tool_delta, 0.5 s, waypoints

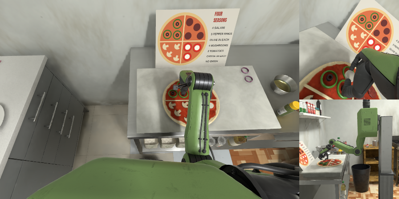R 159 617 397, -1 100 0, -2 0 100, 14, tips 17 25 107, 18 66 108, 6 44 68, -10 41 60. Camera 1623, 0 88 47, 100 0 0

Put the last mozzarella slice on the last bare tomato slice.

R459431501500500518497t499501499i500496498m500501499r500500499
